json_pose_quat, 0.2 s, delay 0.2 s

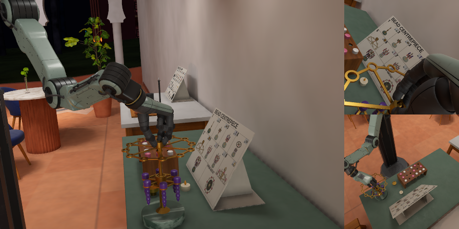R 526 -435 275, 9 8 -99, 86 50 11, 11, tips 20 42 148, 30 72 149, 8 73 150, -13 52 67. Camera 400 -1418 594, 17 96 -23, 98 -19 -5
{"arm": {"position": [0.526, -0.435, 0.275], "rotation": [0.018, 0.496, 0.867, 0.055], "gripper": 0.011, "thumb": [0.020, 0.042, 0.148], "index": [0.030, 0.072, 0.149], "middle": [0.008, 0.073, 0.150], "ring": [-0.013, 0.052, 0.067]}}

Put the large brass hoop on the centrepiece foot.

{"arm": {"position": [0.526, -0.435, 0.274], "rotation": [0.012, 0.489, 0.870, 0.055], "gripper": 0.000, "thumb": [0.020, 0.055, 0.144], "index": [0.030, 0.067, 0.147], "middle": [0.007, 0.064, 0.146]}}
